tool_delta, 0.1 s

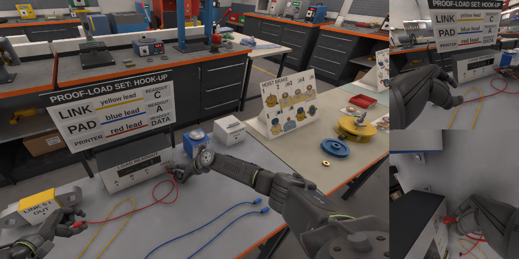R -106 621 512, -99 3 16, 3 100 -5, 1, tips 13 29 104, 13 48 106, 6 38 53, -8 36 48, -18 35 43. L -309 521 252, 48 77 42, 48 17 -86, 11, tips 13 -22 104, 13 -56 105, 5 -36 63, -8 -33 56, -18 -33 50. Base. Head -29 38. Camera 1510, 0 62 79, 100 0 0

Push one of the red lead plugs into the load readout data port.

R502499502499500501499t503524489i505474487m500500500r500500500l500501499 L500500500500500500499i500500500m500500500r500500500l500500501 B500500500
